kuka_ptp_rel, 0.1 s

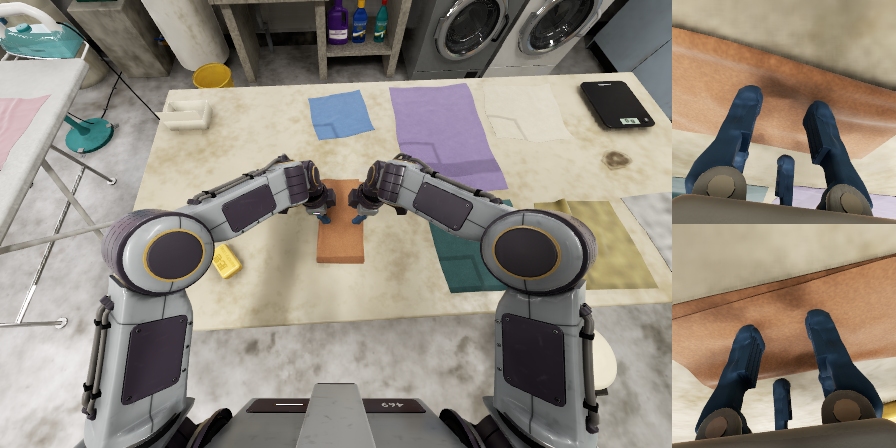R joints 118 3 37 77 26 -40 -93, 470 -58 857, 0 24 -97, -100 1 0, 31. L joints 117 -2 36 73 23 -42 -89, 471 29 857, 0 -24 -97, 100 -1 0, 31. Torso joints 405. Base. Head 0 69. Camera 216 0 1422, 36 0 -93, 0 -100 0

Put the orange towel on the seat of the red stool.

R: PTP_REL {A1 -0.21, A2 -0.03, A3 -0.07, A4 -0.05, A5 -0.09, A6 0.16, A7 -0.01}
L: PTP_REL {A1 -0.20, A2 -0.03, A3 -0.07, A4 -0.05, A5 -0.08, A6 0.14, A7 -0.02}
